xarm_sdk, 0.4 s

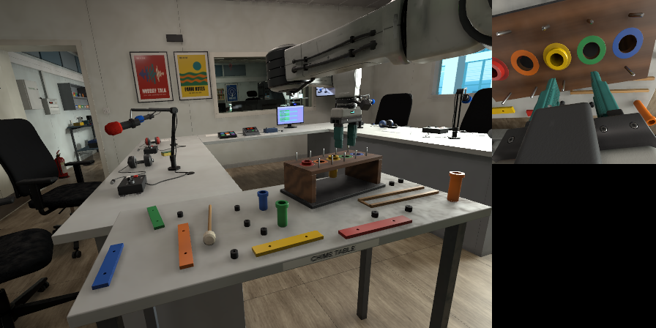R 738 -349 180, 0 0 -100, -22 -98 0, 50. Base. Camera 297 429 340, 77 -59 -25, -62 -78 -6
arm.set_servo_cartesian([737.9, -348.5, 179.6, 179.8, -0.1, -12.5])
arm.set_gripper_position(452)
base.move(0.0, 0.0, 0.0)

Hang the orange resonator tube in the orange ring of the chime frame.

arm.set_servo_cartesian([647.9, -395.3, 196.9, 179.8, 0.1, -12.5])
base.move(0.2, 0.1, 0.0)
